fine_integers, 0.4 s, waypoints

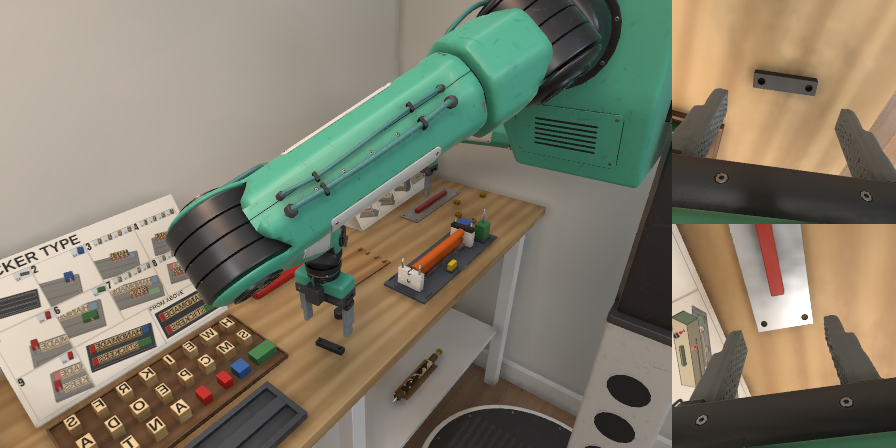R 552 -284 93, 0 0 -100, -100 0 0, 62. L 374 312 74, 0 -1 -100, -99 -16 0, 86. Base. Camera -131 801 694, 60 -63 -49, -74 -67 -5
55232,-28353,9272,22171,-22234,22,6228,37385,31200,7415,23859,-20400,99,8644,0,0,0

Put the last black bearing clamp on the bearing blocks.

55216,-28336,9293,22177,-22240,14,6228,37152,31044,1316,24182,-20075,-15,8703,-6,2,0
